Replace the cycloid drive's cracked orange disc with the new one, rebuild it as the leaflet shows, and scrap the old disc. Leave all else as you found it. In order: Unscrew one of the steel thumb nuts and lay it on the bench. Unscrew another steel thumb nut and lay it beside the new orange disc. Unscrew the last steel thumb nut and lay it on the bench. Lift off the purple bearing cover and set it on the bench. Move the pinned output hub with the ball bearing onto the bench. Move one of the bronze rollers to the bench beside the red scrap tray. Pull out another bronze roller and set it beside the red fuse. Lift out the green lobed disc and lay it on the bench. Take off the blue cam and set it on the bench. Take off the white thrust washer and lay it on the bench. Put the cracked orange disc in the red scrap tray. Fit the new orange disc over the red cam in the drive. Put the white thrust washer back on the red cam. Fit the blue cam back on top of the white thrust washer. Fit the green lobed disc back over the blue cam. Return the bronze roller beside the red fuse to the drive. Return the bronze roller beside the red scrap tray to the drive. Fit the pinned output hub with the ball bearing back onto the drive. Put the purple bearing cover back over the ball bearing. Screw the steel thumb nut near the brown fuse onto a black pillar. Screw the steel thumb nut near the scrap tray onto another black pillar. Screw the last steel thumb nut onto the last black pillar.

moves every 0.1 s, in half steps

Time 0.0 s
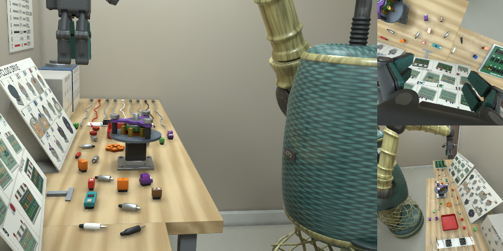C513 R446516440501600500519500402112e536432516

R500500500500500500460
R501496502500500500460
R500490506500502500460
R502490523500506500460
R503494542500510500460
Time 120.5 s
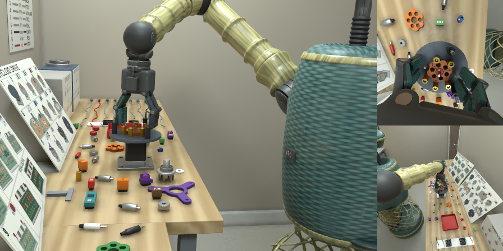C513 R468563518500600500596500472083e511469624

R501504497
R500506500
R500508500
R500510500
R502510499
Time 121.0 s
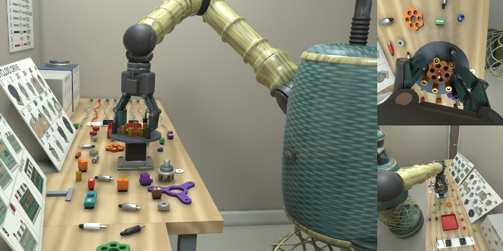C513 R468565518500600500596500472083e510469624

R502508499
R500506500
hold
hold
R501500497
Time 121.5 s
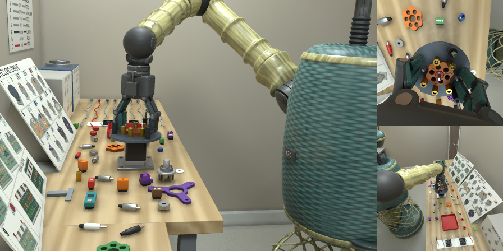C513 R468566518500600500596500472083e510469624

hold
hold
R500498500500498500467
hold
R500500500500500500500
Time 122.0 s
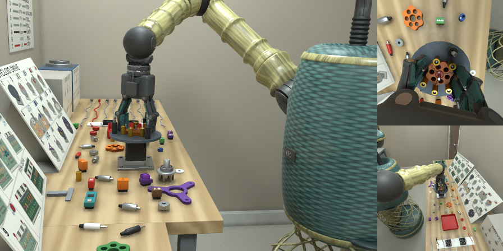C513 R468566518500600500596500472058e510469624

hold
hold
hold
R502500499500500500493
R502500499500500500504
hold
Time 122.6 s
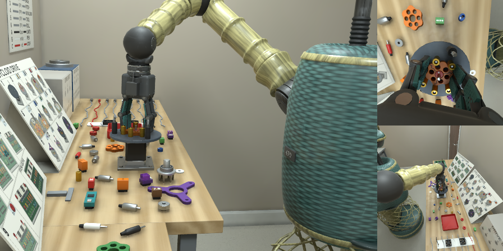C513 R468566518500600500596500472055e510469624

R499500498
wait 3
R500498500
R500494500
R502488499
R502484499
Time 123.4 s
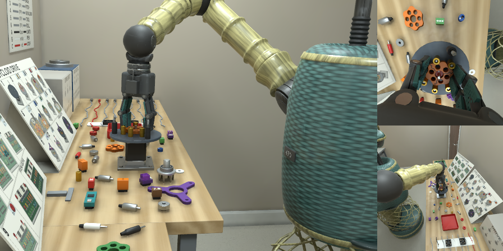C513 R468565518500600500596500472055e511469624

R500482500
R500482500e502502506
R499480498
R499476498
R500460500
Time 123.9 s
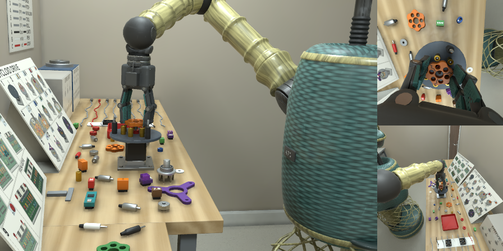C513 R468559518500600500596500472055e512468625

R501444502
R499440509
R496444518500496500500e521500522
R490464542500492500500e521518539
R482484566502490499500e522532554
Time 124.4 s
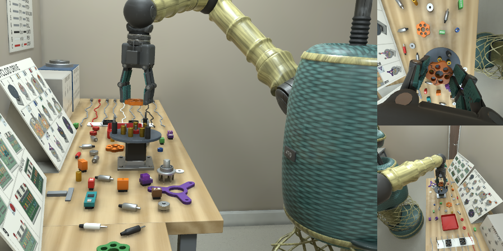C513 R466546525500600500597500476055e518467630

R477496586502486499500
R473500598502484499500
R471500605502482499500e536558574
R472500607503482501500e535564570
R472508607502484499500
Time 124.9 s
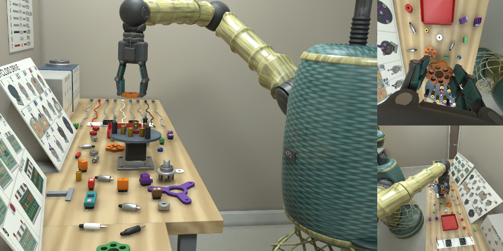C513 R459546552500600499600500492055e527482649

R472518607502484499500
R472538607503482501500
R471556605503482501500e529578553
R471574605503482501500e528586551
R471586600503482501500e528584545
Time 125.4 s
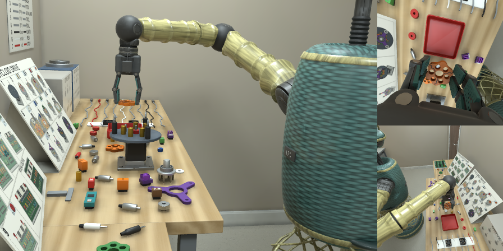C513 R451560581500600499600500508055e536502665

R475590588503486501500
R480586572502488499500
R488568547503492501500
R494548524503496501500
R499528509
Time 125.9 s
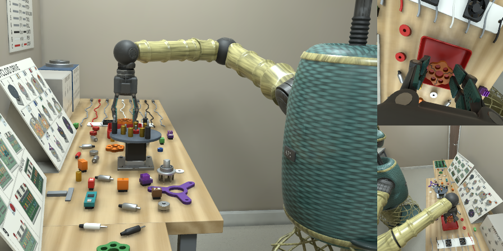C513 R447577595500600500599500516055e540516671

R500512500
hold
hold
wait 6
R499502498
R499508498
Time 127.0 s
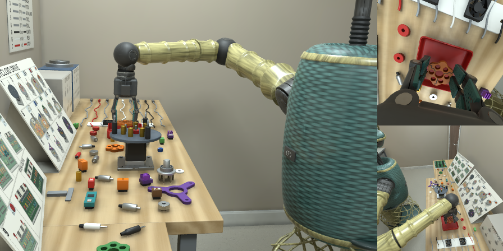C513 R447579595500600500599500516055e540517671

R501514497
R502520499
R502524499
R500522500
R499518498
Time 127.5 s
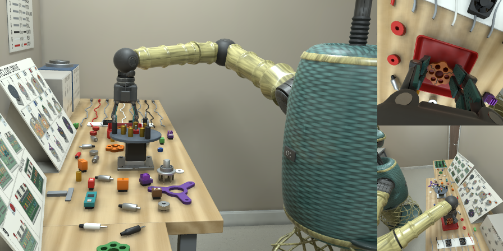C513 R447585595500600500599500516055e540518671

R499510498
R501504497
R502504499
R500506500
R500508500
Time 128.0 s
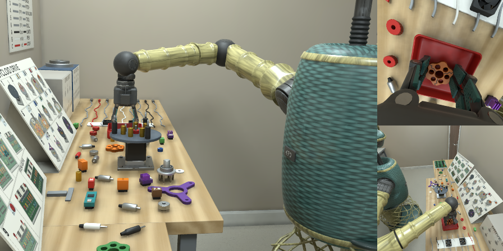C513 R447587595500600500599500516055e540518671

R501506497
R501504497
hold
hold
R500498500500500500513
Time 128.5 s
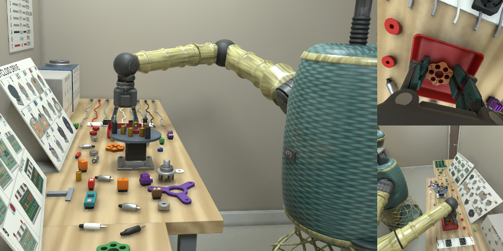C513 R447588595500600500599500516056e540518671

R500496500
R502490499
R501480497
R501464497
R500452496500498500500e502494499
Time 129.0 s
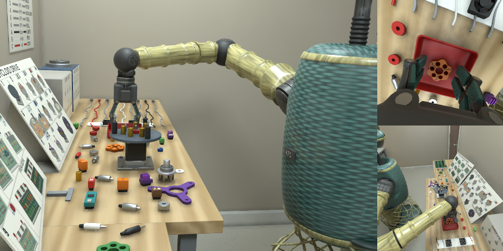C513 R447582595500600500599500516069e540517671

R500458483500490500500
R499474468500480500500
R495486442502464499500
R496496420502450499500
R496500403500438500500
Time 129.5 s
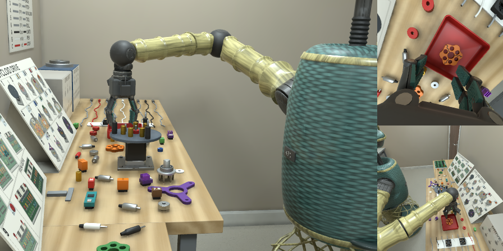C513 R446578583500600500591500541068e533508665

R494498393500432500500e438450449
R495498391500430500500e431458441
R494502393498432501500
R496506410498442501500
R497512429498454501500
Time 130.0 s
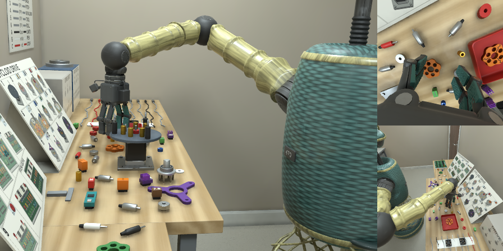C513 R445578556500600501551499586068e516496650

R498526454498472501500
R498536477498486501500
R500530494498494501500e489516498
R500516500
R502506499
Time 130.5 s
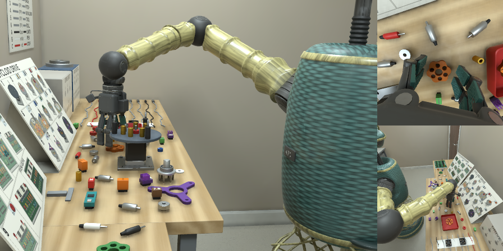C513 R444585550500600500538500592068e511497646

hold
hold
hold
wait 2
R501500497500498500500
R503500497
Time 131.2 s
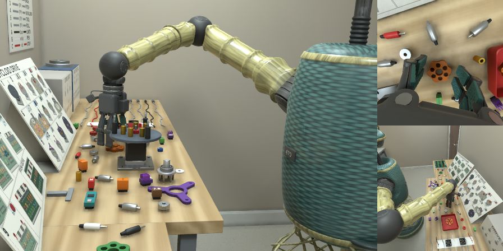C513 R445585550500600500538500593068e511497646

R503502497500498500500
R504506499500496500500
R504512499
R502514499
R501512497
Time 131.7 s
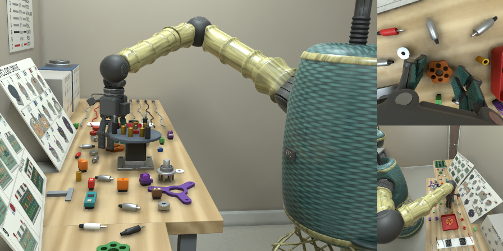C513 R445588550500600500536500593068e511498646

R501508497
R502504499
R500502500
hold
hold
R502500499
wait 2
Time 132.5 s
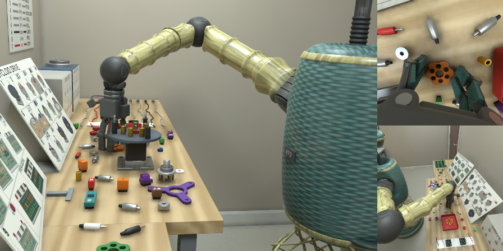C513 R445589549500600500536500593068e510498646

R500498500500500500481
hold
hold
hold
hold
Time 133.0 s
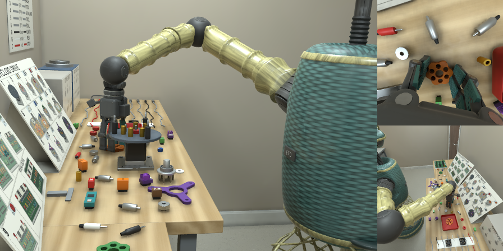C513 R445589550500600500536500593056e510498646

R501500497500500500492
hold
hold
R500500500
hold
hold
R500502500
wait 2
R500496500
R500488500
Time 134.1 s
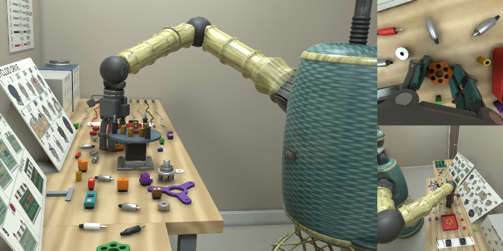C513 R445588550500600499536500593056e510498646

R502466499
R502440499e514484503
R502416499e518478504
R501400497e519470499
R505392492502510499500e517462494
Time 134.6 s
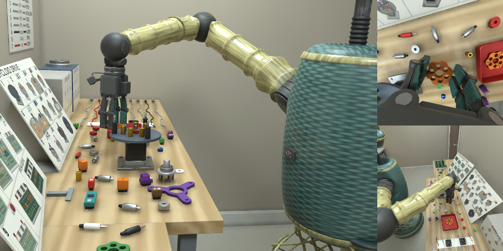C513 R445571550500600499536501593056e515493647

R514394480502524499500e514456486
R526402462500548500500
R537414445500572500500
R546438436499584498500
R549464430499590498500e507436455
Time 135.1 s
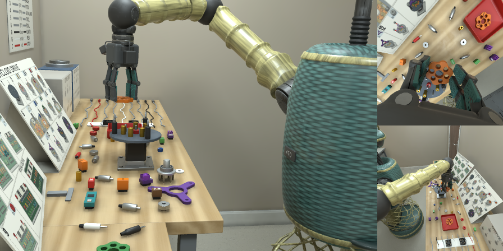C513 R453547539500600500577500564056e518477639

R549486432497592499500e504442454
R547496433497590499500e506438448
R546504434498586501500e507438446
R541512440498580501500e507444444
R531526456497558499500e502464459
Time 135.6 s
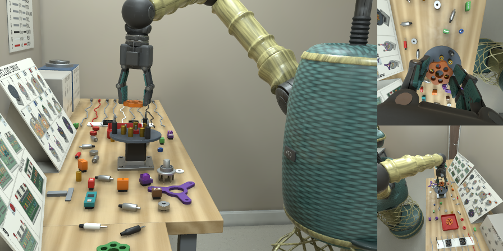C513 R466547520499600501598501482056e520460625

R517540477497532499500e493486475
R505548492498514501500e487502488
R501546497e485508493
R500532500e487510499
R500518500500500500500
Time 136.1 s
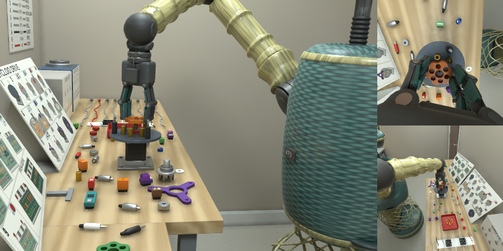C513 R468558518500600500596500472056e517459621

hold
hold
hold
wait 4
R500502500
R500504500500498500500
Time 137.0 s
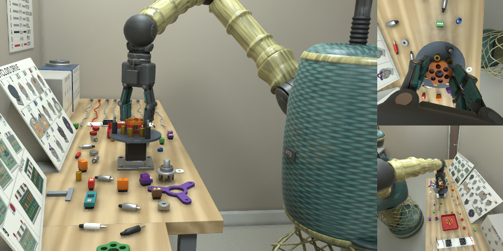C513 R468559518500600500596500472056e517459620

R499506498500496500500
R499510498
R500512500
R502512499
R500510500
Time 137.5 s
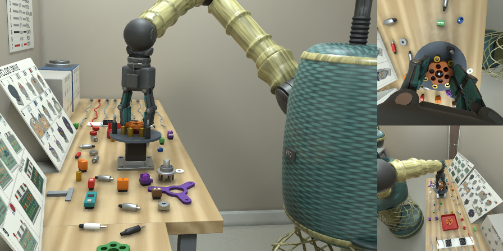C513 R468561518500600500596500473056e516460620

R500510500
R500512500
R500512500
R502510499
R502510499
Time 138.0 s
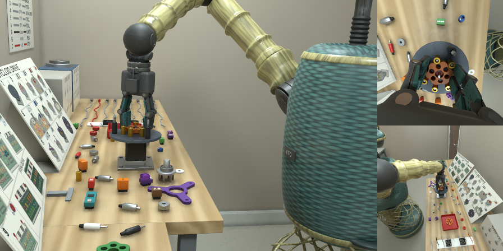C513 R468564518500600500596500473056e515461620

R500512500
R500512500
R500508500
hold
hold
R501502497500500500527
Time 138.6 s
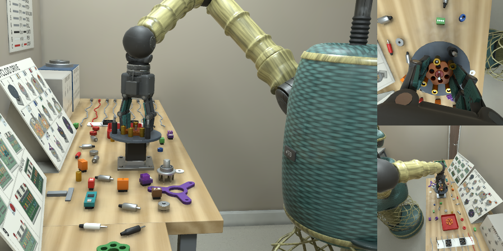C513 R467566518500600500596500473056e514461619

R501500497
R499496498
R499488498
R502470499e511496507
R502450499e517494511
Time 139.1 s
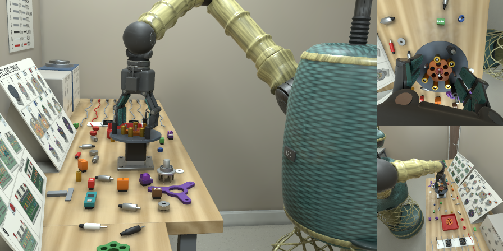C513 R467563518500600500596500473083e515460620

R500440500e521490509
R500444500e519488506
R502462499
R500478500
R499492498
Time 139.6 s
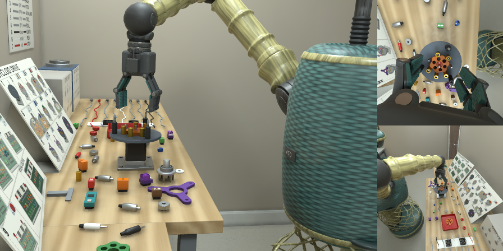C513 R467551518500600500596500473083e519458621

R499498498
hold
hold
R504492499502500499460
R509482496504500499460
R526474490514500497460
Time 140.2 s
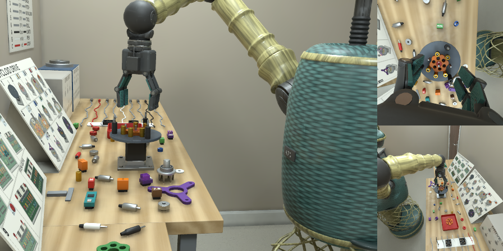C513 R468549518501600501596500473070e520457620

R546476485524502495463
R570486476537502490500e502442409
R589494471546502487500e497436379
R596500470550502485500e497436362
R592502472550502485500e499446360
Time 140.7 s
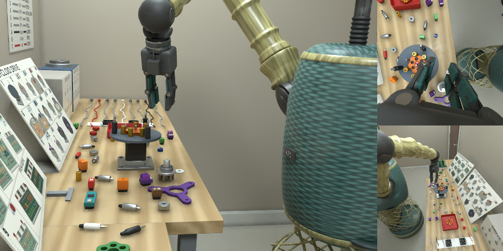C513 R487545512509594534596501472033e521441595

R576512476540500487500
R553526482528500489500
R529546493517502494500
R513564495e464516456
R504582499501500497500e452528464
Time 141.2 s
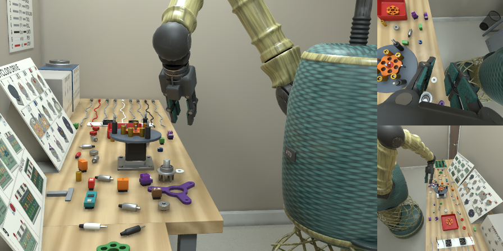C513 R500553508516582555596501471033e517438572

R500594500e450532463
R500594500e452534463
R501584497e457532465
R499566498e466526472
R500548500e478520481
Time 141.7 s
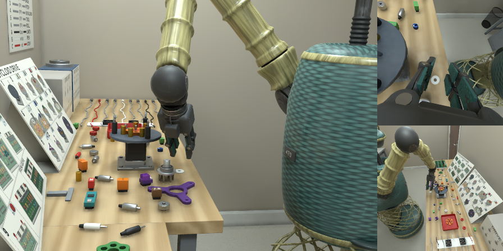C513 R500576508517582555596499472033e504446561

R500528500e488512490
R502512499e494506496
Re498500501
hold
hold
hold
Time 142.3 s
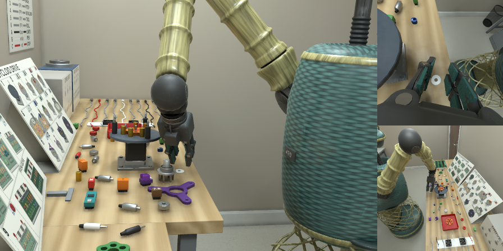C513 R500582508516582555596500472033e502448560

hold
R499500498
R499502498
R499504498
R499506498
R500508500
R500508500
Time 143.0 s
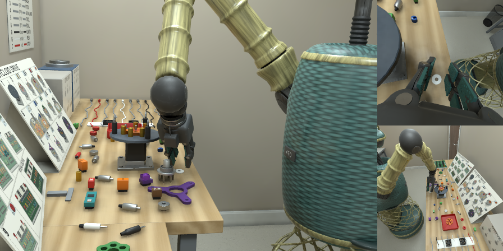C513 R500583508516582555596500472033e502449559

R500508500
R500508500
R500508500
R500506500
R500506500
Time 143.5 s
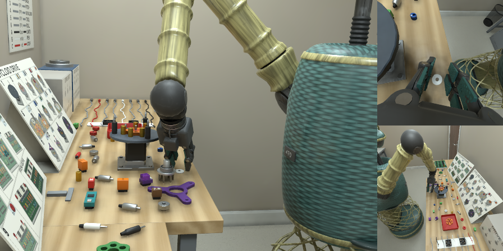C513 R500585508516582555596500472033e501450558

R502508499
R502508499
R500508500
R500500500
hold
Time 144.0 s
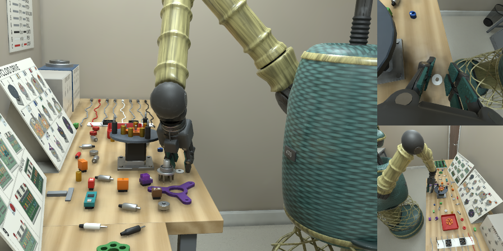C513 R500586508517582555596499472033e500450557

hold
hold
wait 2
R500500500501500502488
hold
hold
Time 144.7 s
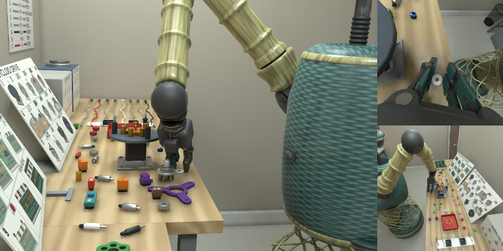C513 R500586508516582555596500472024e501450557

hold
hold
R499500498500500500495
hold
hold
R502494499
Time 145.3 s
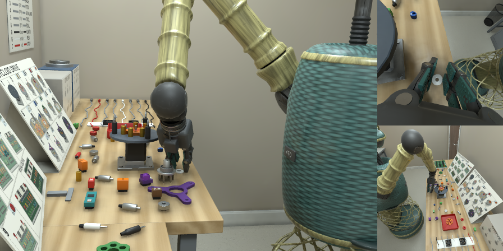C513 R500586508516582555596500472024e500450557

R502486499
R500462500
R501438502e530474534
R501412502e542466544
R501398502e551462545
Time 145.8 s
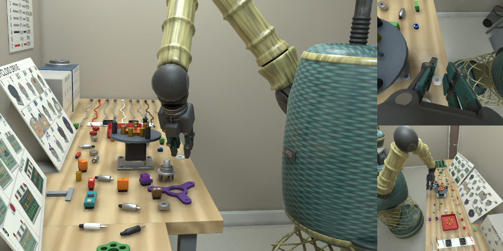C513 R500573508516582555596500472024e507444563

R493388503e554464548
R479390506e548472548
R454404515e533484543
R432422523e517496539
R413448530e497508531
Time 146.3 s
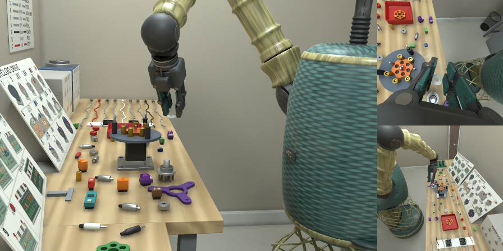C513 R491547511516582554596500472024e518438577

R403472532e482518522
R409494530e474522512
R422508525e474522505
R449524517e473520497
R472540511e474518493
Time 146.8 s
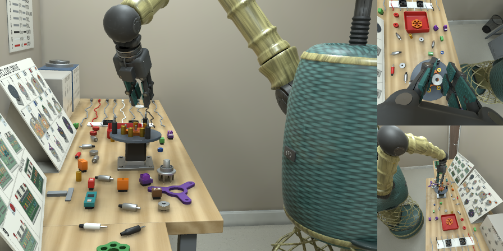C513 R470545518517582555596499471024e512443581

R486550503e475518490
R494548500e477516489
R500534500500500500500e485512493
R502518499
R500506500
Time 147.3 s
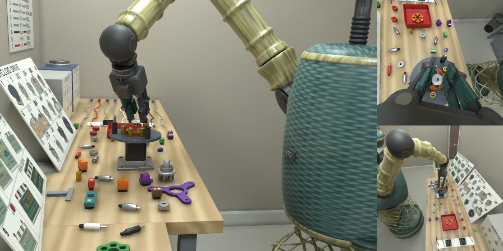C513 R468556519516582555596500472024e507447579

hold
R500500500
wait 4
R502502499
R502504499
R500508500
